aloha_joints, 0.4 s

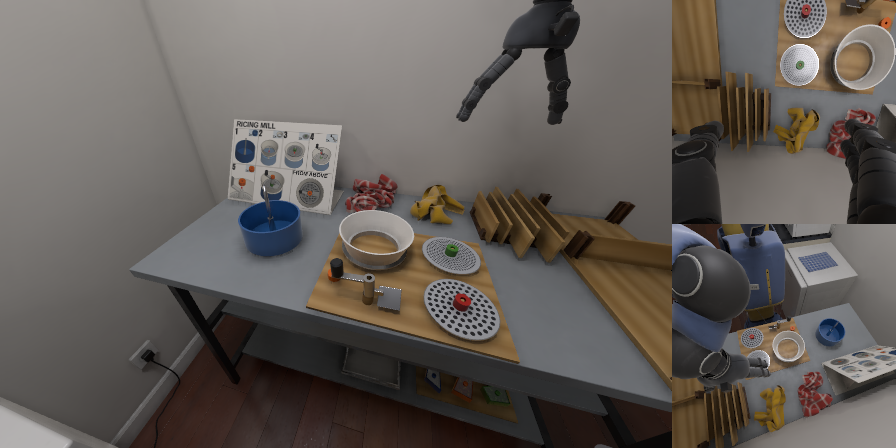R joints 150 19 -136 82 -84 56 43, 773 -211 340, 0 0 -100, 0 100 0, 152, tips 0 -92 177, 15 90 178, -15 90 178. Torso joints 455. Base. Head 15 35. Camera 140 18 428, 79 21 -58, 26 -97 0
[2.616, 0.329, -2.377, 1.439, -1.462, 0.984, 0.745, 1.00, 0.000, -0.092, 0.177, 0.015, 0.090, 0.178, -0.015, 0.090, 0.178, 0.455, 0.000, 0.000, 0.000, 0.262, 0.612]

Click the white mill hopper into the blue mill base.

[2.617, 0.328, -2.376, 1.440, -1.462, 0.984, 0.747, 1.00, 0.000, -0.092, 0.177, 0.015, 0.090, 0.178, -0.015, 0.090, 0.178, 0.455, -0.022, 0.001, 0.137, 0.263, 0.612]
